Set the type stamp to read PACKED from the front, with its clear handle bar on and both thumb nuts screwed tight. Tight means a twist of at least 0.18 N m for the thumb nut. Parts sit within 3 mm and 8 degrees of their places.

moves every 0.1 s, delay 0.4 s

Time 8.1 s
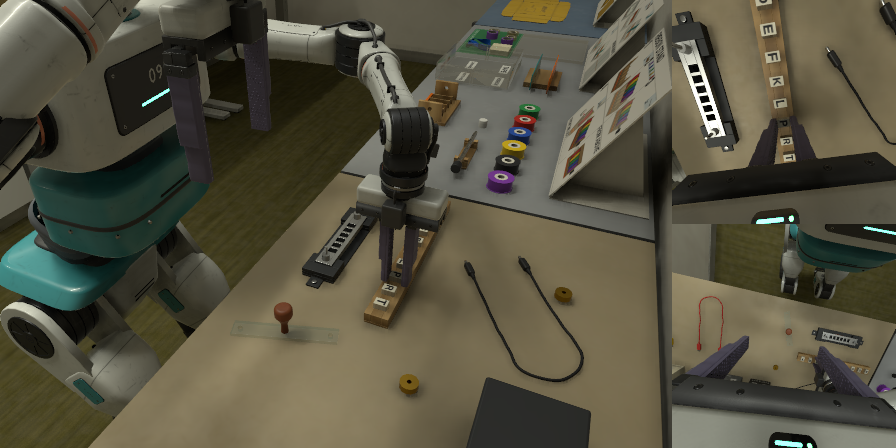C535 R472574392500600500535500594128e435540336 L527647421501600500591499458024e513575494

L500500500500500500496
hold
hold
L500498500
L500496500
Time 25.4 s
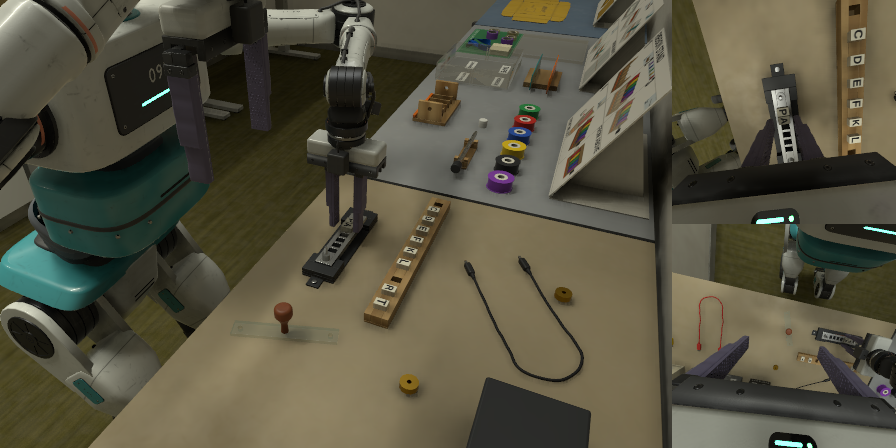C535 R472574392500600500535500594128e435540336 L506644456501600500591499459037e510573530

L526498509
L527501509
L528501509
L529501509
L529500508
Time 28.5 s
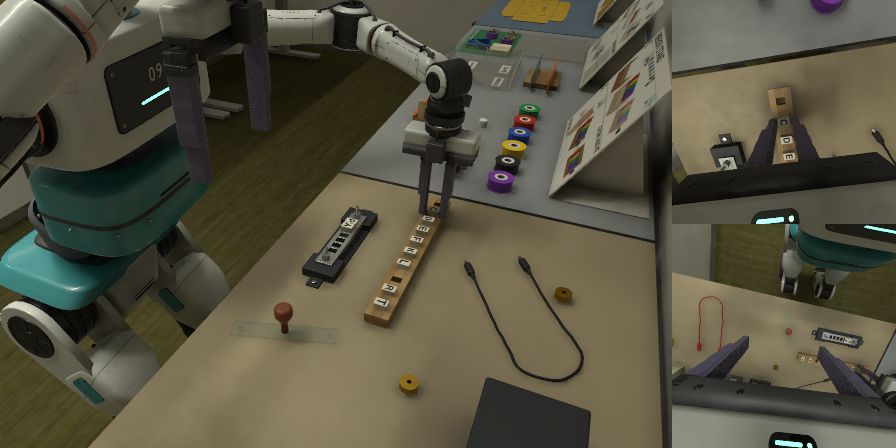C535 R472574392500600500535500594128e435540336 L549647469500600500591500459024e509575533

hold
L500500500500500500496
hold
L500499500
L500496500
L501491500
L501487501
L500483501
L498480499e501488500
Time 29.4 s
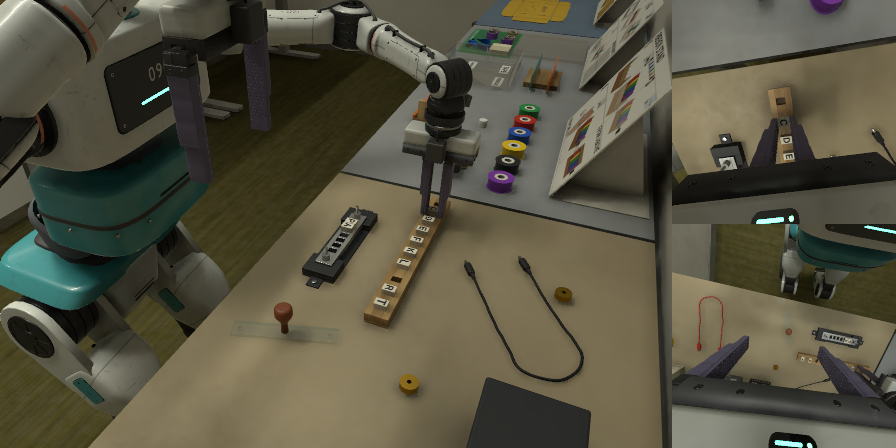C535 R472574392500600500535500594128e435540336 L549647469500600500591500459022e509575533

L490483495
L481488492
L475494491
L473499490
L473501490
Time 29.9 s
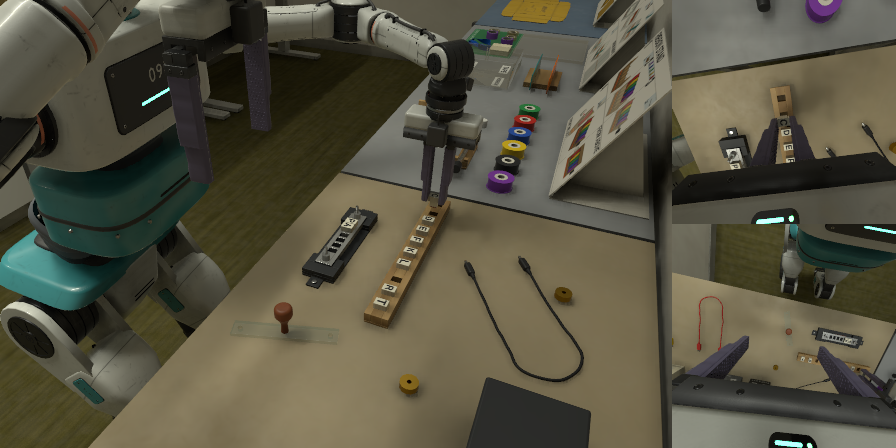C535 R472574392500600500535500594128e435540336 L548638469500600500591500459022e509571533

L473501490
L473500490
L473500490
L473500490
L472501489
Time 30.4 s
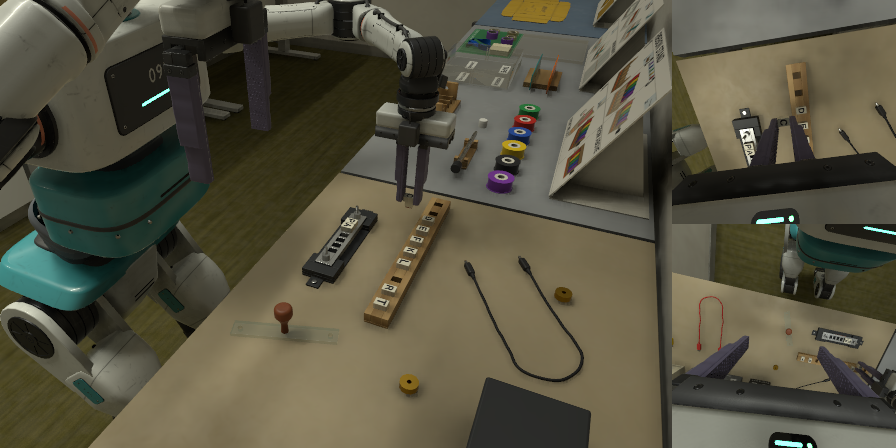C535 R472574392500600500535500594128e435540336 L534636464501600500591499459022e509570534

L472501489
L472500489e503497492
L472500489
L474500490
L479505491
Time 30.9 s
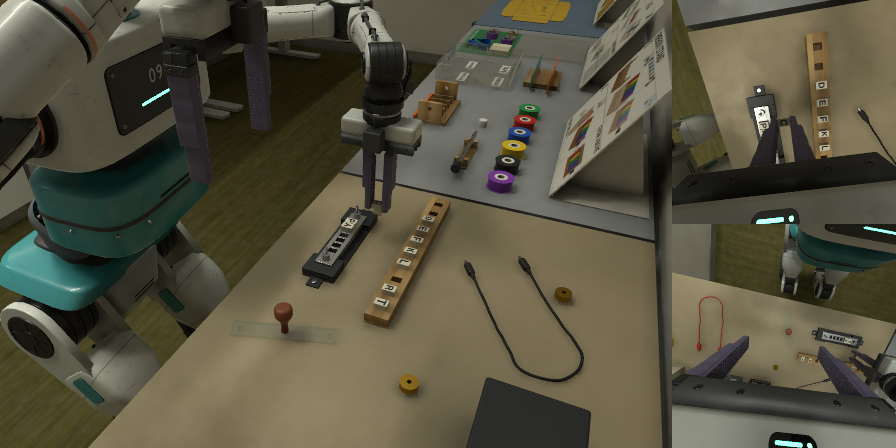C535 R472574392500600500535500594128e435540336 L519636458501600500591500459022e509570532

L485509494
L492512497
L498513499
L500511500
L500506500
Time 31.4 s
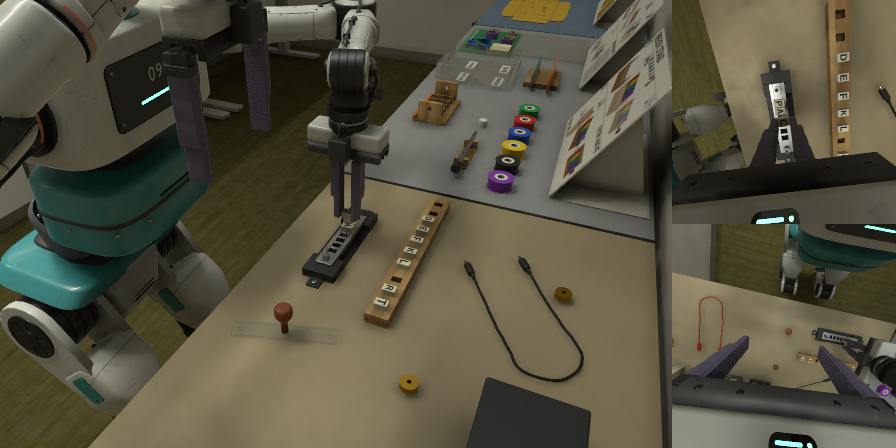C535 R472574392500600500535500594128e435540336 L507637453500600500591500459022e511570527

L500503500
L500501500
hold
hold
hold
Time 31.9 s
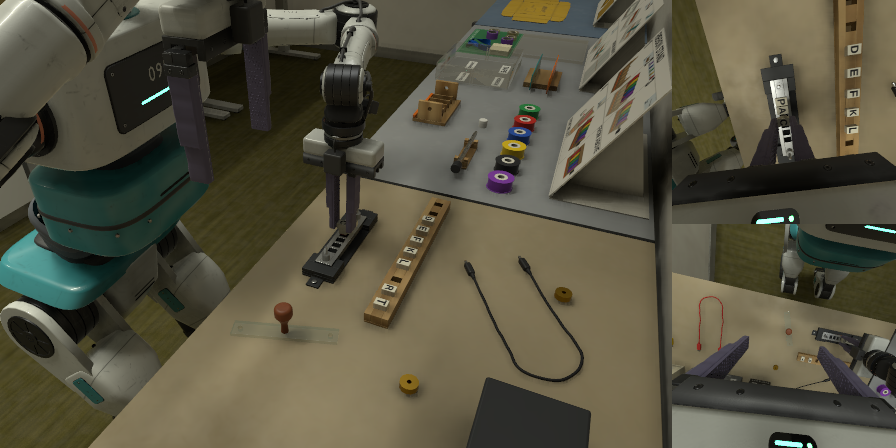C535 R472574392500600500535500594128e435540336 L505643452500600500591500459022e511573526

L501500500
hold
L501502500
L500503500
L500503500
L500503500
L500504500
L500503500
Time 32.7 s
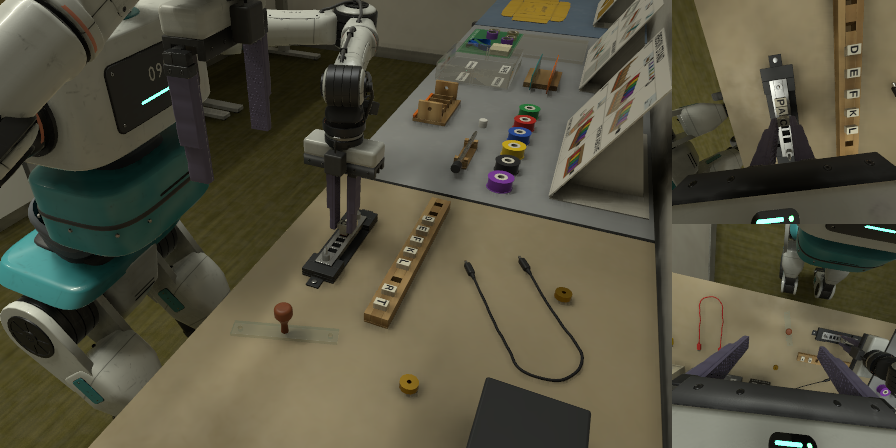C535 R472574392500600500535500594128e435540336 L505643452500600500591500458022e511573526

L500503500
L500503500
L500503500
L500503500
L500503500
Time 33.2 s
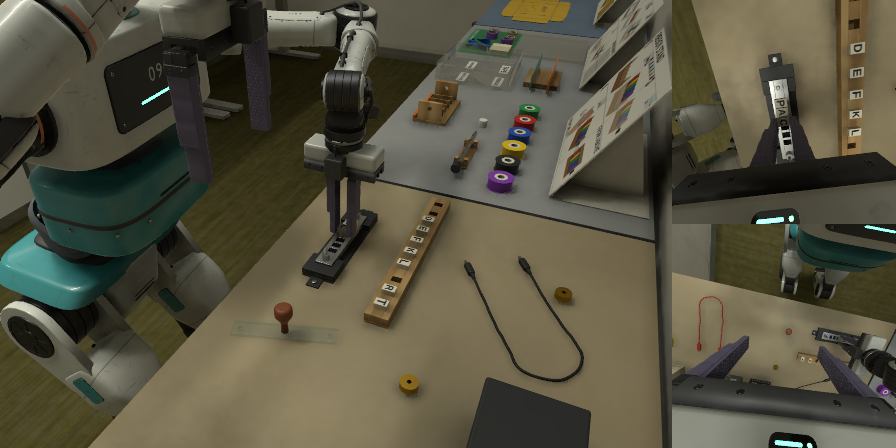C535 R472574392500600500535500594128e435540336 L505645452500600500591500459022e511574526

L500502500
L500501500
hold
hold
L500500500500500500515
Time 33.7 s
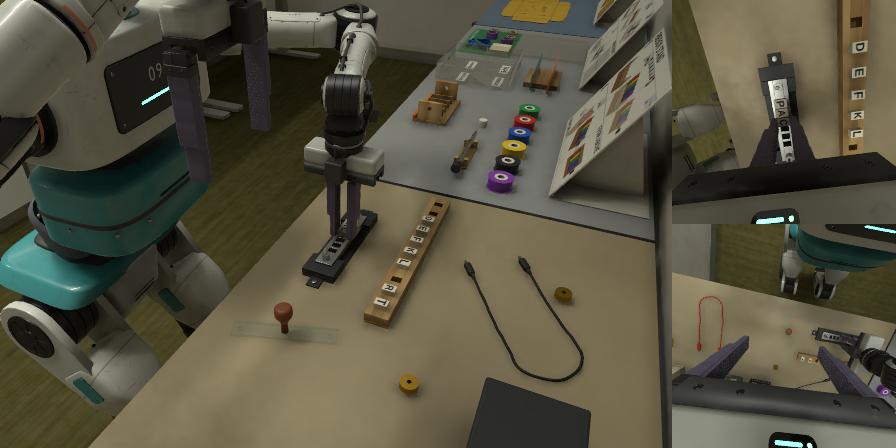C535 R472574392500600500535500594128e435540336 L505647452500600500591500459022e511575526

hold
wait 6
L500497500
L500494500
L500489500
L501484499
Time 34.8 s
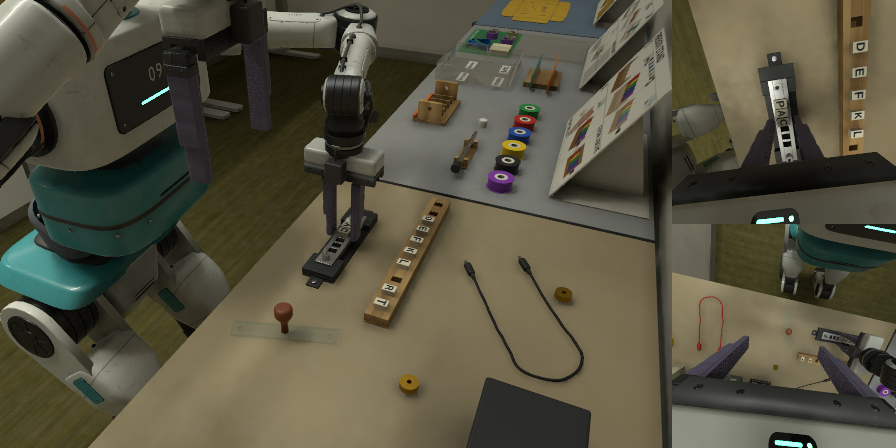C535 R472574392500600500535500594128e435540336 L505647452500600500591500459037e511575526

L504478497
L508477495e502486496
L516485491
L524495488
L527500486
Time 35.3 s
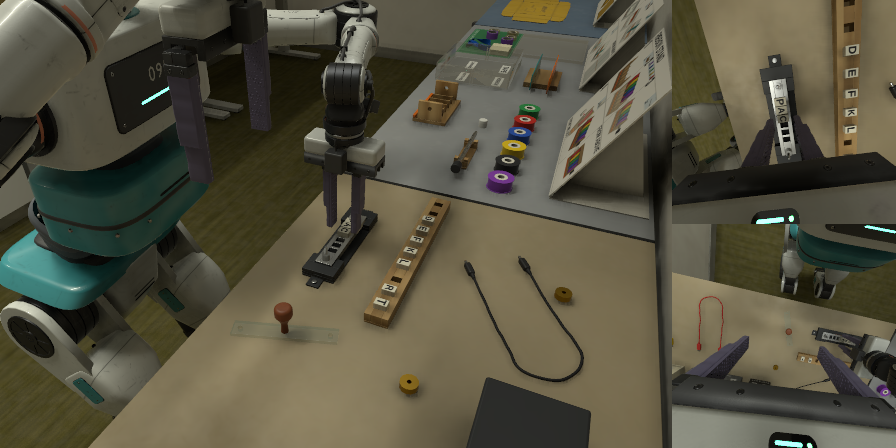C535 R472574392500600500535500594128e435540336 L505641451500600500591500459037e511573526

L527502486
L527501485
L527500485
L528501485
L527503487
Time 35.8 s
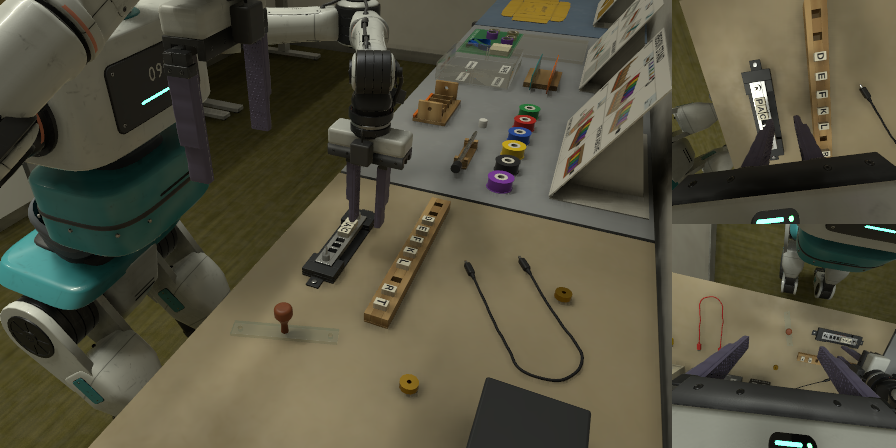C535 R472574392500600500535500594128e435540336 L515636447500600500591500459037e512570521

L522511490
L515519493e500505492
L507521497
L501517499
L499513500
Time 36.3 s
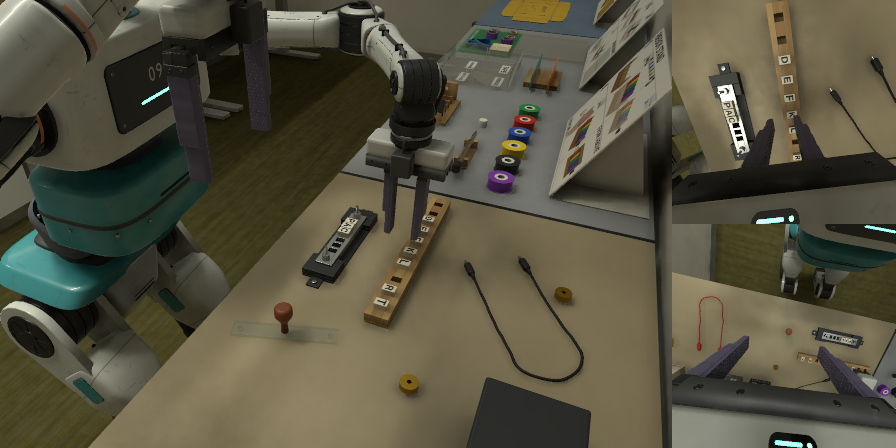C535 R472574392500600500535500594128e435540336 L531637438499600500591501458037e514571511

L500509500
hold
hold
hold
L500500500
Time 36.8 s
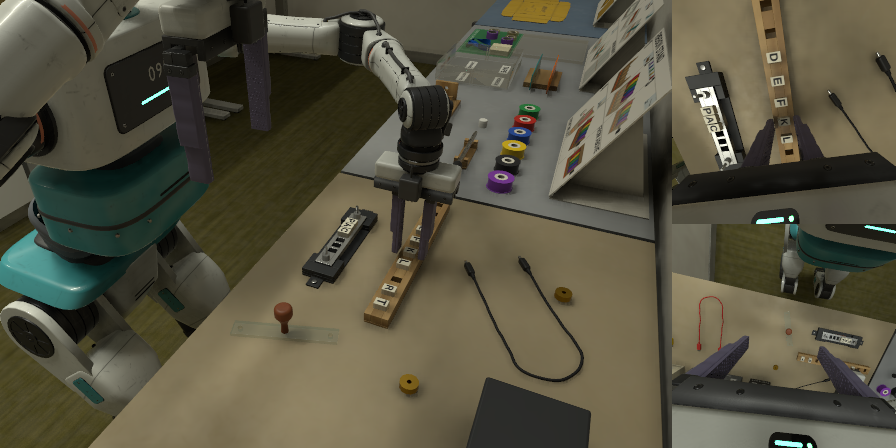C535 R472574392500600500535500594128e435540336 L534646437500600500591500458037e514574509

L500500500500500500496
L499501499
hold
L500501499500500500496
L500501499500500500496
L500500500500500500496
L500500500500500500496
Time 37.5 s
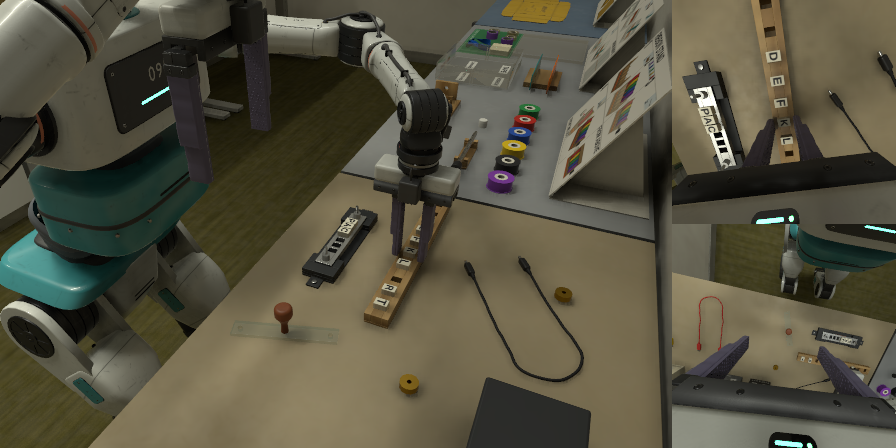C535 R472574392500600500535500594128e435540336 L534647437500600500591500458033e513575509

L500500500500500500496
L500500500500500500496
L500500500500500500496
L500499500500500500496
L500497500
